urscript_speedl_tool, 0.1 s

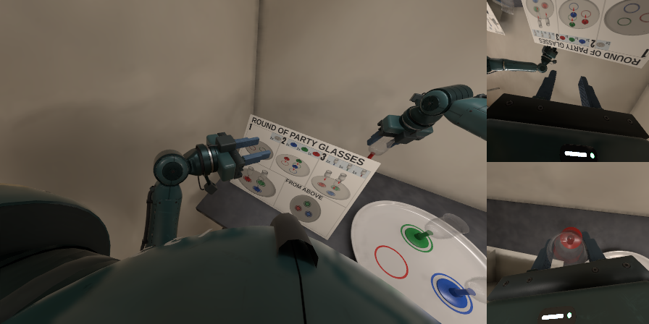R 482 388 424, 7 94 33, 98 0 -21, 53. L 40 286 294, 88 18 44, -45 0 89, 44. Base. Camera 600, 0 76 65, 100 0 0

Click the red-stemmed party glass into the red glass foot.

speedl(in_tool([-0.068, 0.130, -0.026, 0.00, 0.00, 0.00]), a=5) # right
rq_move(151) # right
speedl(in_tool([0.000, 0.000, 0.000, 0.00, 0.00, 0.00]), a=5) # left
rq_move(154) # left
set_base([0.000, 0.000, 0.00])
